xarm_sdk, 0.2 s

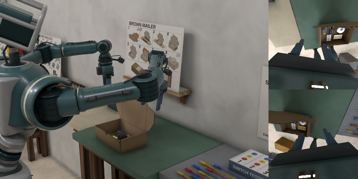R 531 -155 213, -4 16 -99, 31 -94 -17, 64. L 530 162 207, -2 -8 -100, -36 -93 8, 63. Base. Camera -481 -1338 768, 59 75 -30, 78 -62 -2
right.set_servo_cartesian([531.1, -155.4, 212.6, -170.4, -0.8, 18.0])
right.set_gripper_position(493)
left.set_servo_cartesian([529.8, 161.7, 207.3, 175.3, -0.3, -21.3])
left.set_gripper_position(485)
base.move(0.0, 0.0, 0.0)

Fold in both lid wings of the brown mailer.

right.set_servo_cartesian([555.3, -144.0, 208.4, -165.0, -2.2, 21.8])
left.set_servo_cartesian([568.6, 144.7, 206.4, 166.6, -1.9, -28.5])
left.set_gripper_position(505)
base.move(-0.1, 0.0, 0.0)
